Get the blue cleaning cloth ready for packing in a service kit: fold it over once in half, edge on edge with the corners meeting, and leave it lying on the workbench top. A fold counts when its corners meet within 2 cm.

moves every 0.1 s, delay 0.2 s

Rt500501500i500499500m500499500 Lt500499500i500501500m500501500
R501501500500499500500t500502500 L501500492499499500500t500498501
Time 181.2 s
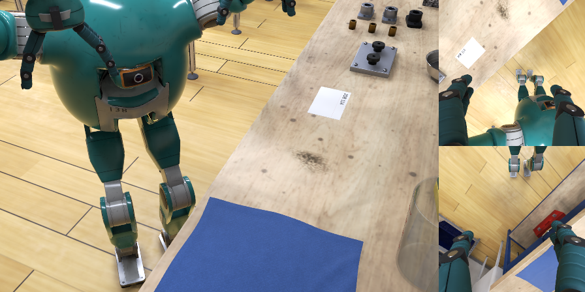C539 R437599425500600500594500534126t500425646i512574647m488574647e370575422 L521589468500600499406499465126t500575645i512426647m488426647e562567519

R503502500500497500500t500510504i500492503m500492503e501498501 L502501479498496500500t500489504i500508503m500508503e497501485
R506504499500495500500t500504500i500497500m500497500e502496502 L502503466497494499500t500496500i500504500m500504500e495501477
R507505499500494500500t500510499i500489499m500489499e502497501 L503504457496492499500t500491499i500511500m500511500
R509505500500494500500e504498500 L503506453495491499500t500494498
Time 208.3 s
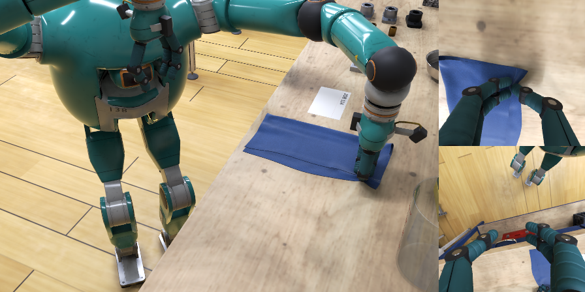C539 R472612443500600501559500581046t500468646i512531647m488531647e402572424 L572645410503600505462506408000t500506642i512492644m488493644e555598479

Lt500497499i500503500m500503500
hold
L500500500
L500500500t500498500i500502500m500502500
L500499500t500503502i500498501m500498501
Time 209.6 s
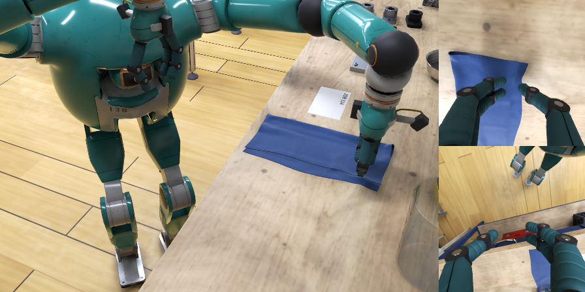C539 R472612443500600500559500581046t500468646i512531647m488531647e402572424 L571639411501600504462504408020t500519645i512482646m488482646e555595480

L500500500499500500500t500499500i500501500m500501500
L502500498499505499500
L505501495499513499500t500500501
L506502492498517498500t500499500i500501500m500501500
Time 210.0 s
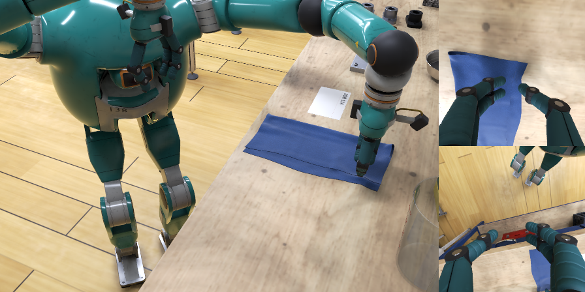C539 R472612443500600500559500581046t500468646i512531647m488531647e402572424 L571639411501600503461503408020t500519645i512482647m488482646e556595481

L507502491498519497500t500495499i500504499m500504499
L508501491498519496500t500499500i500500501m500500501
L507502490498519496500t500496499i500503499m500503499
L507503491499519496500t500500501i500500501m500500501
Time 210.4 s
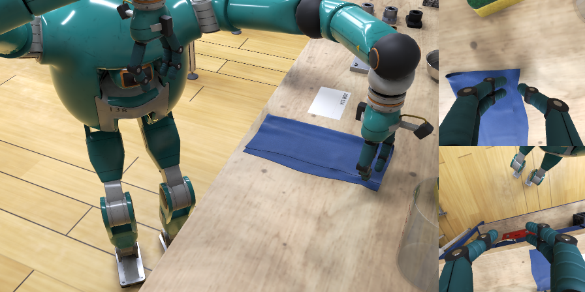C539 R472612443500600500559500581046t500468646i512531647m488531647e402572424 L573640408505600500442503419018t500518645i512483646m488483646e554595479

L506504492499519497500t500496499i500504499m500504499
L505504495499515497500t500501500i500500501m500500501
L503505497499509498500t500501500
L501503499500504499500i500499500m500499500
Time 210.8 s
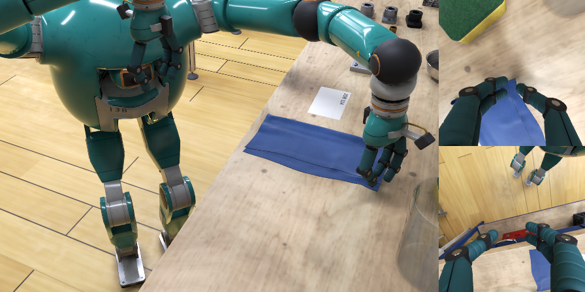C539 R472612443500600500559500581046t500468646i512531647m488531647e402572424 L577641403510599496419505441012t500515645i512486646m488486646e553596477

L500501500
hold
L500500500
hold
L500503500
L500506500499500500500
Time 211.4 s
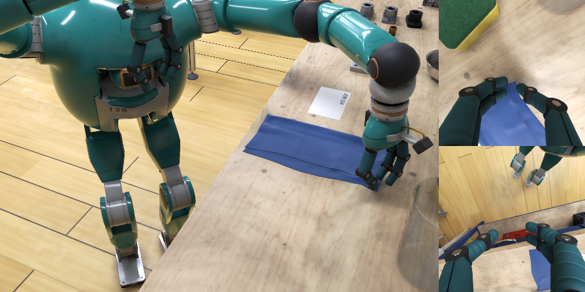C539 R472612443500600500559500581046t500468646i512531647m488531647e402572424 L577642403511599495416507446014t500516645i512485646m488485646e553597477

L500507501
L500506501
L500505500
L500505500
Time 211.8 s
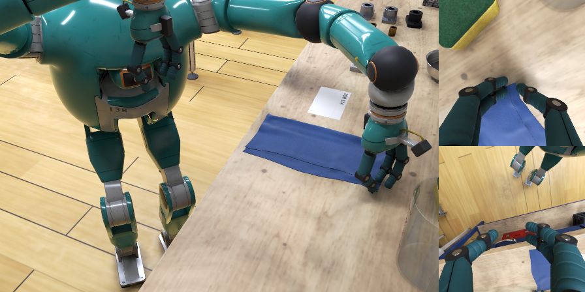C539 R472612443500600500559500581046t500468646i512531647m488531647e402572424 L577644403511599494416506446014t500516645i512485646m488485646e554598478

hold
L500504500t500500501i500501500
L501504500501500499500t500499500
L502504501t500495498i500505498m500504499
L503504502502500498500t500491497i500507498m500507498
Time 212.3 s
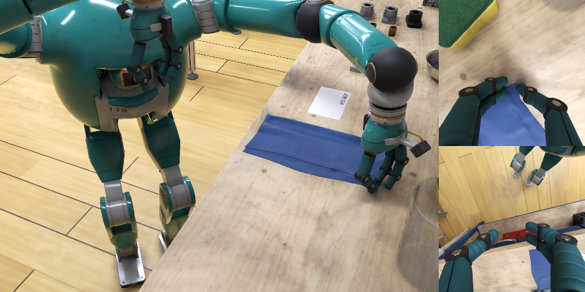C539 R472612443500600500559500581046t500468646i512531647m488531647e402572424 L577645403511599494416506446013t500516645i512485646m488485646e555598478

L504504502503500497500t500490496i500508497m500508497
L502503501503500496500i500506498
L501503500503500496500t500494498i500505498m500505499
L501503500502500497500i500504499m500504500
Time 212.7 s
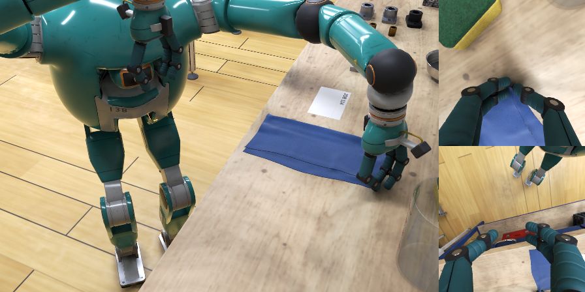C539 R472612443500600500559500581046t500468646i512531647m488531647e402572424 L578645404514599496417510446000t500508642i512491645m488491644e554598478

L500502500
L500502500t500497499i500503499m500503500
Li500504499m500504500
L500500500t500496499
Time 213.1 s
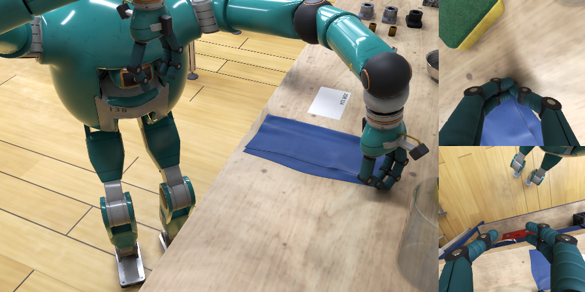C539 R472612443500600500559500581046t500468646i512531647m488531647e402572424 L579645404518598499417515446000t500504641i512495644m488494643e553598477

Lt500498500i500502500m500502500
L500500499t500504502i500497501m500497501
L500498500t500513503i500489502m500489502
L500494500t500509504i500494503m500493503
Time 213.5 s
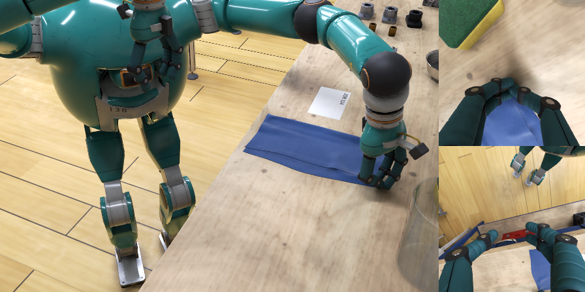C539 R472612443500600500559500581046t500468646i512531647m488531647e402572424 L579645404518598499417515446000t500504642i512495644m488495644e553598477

L500487502500500503500t500514503i500487502m500486502
L498479506500500507500t500508501i500494501m500493501
L495472512500500509500t500510500i500489500m500490500
L492467518500500509500t500507500i500493500
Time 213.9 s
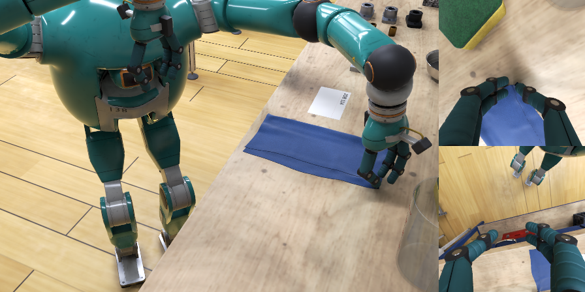C539 R472612443500600501559500581046t500468646i512531647m488531647e402572424 L578641405515599499417512446015t500517646i512485647m488484647e553597477

L490469521500500508500t500507500i500492500m500492500
L490476521501499507500t500513500i500487500m500487500
L493486515t500511500
hold
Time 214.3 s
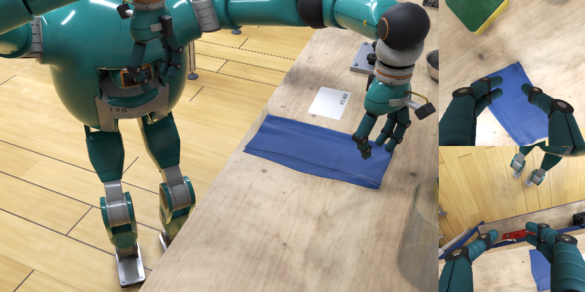C539 R472612443500600501559500581046t500468646i512531647m488531647e402572424 L575628413503600499416502446033t500526646i512476647m488476647e555591481

L499500501
hold
hold
hold
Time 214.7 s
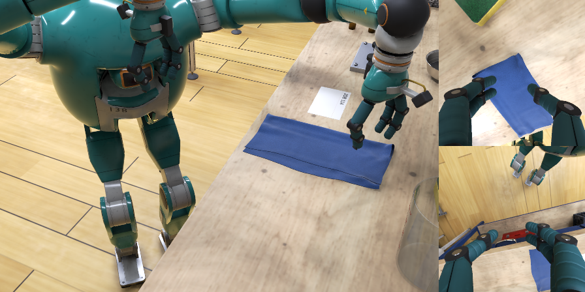C539 R472612443500600501559500581046t500468646i512531647m488531647e402572424 L573626415500600500416500445052t500535646i512466647m488466647e557590485

hold
hold
hold
hold
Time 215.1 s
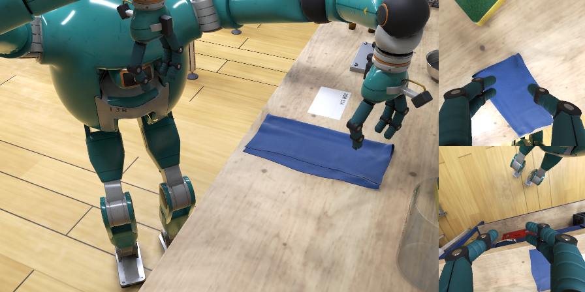C539 R472612443500600501559500581046t500468646i512531647m488531647e402572424 L573626415500600500416500445053t500535646i512466647m488466647e557590485

hold
hold
hold
hold
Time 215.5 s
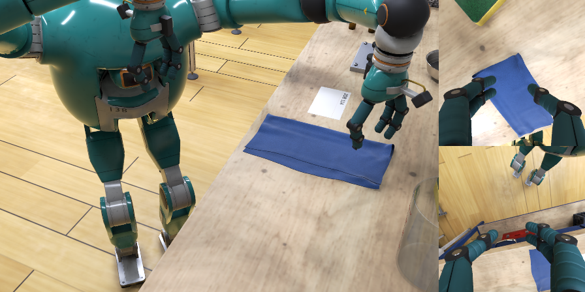C539 R472612443500600500559500581046t500468646i512531647m488531647e402572424 L573626415500600500416500445053t500535646i512466647m488466647e557590485

done
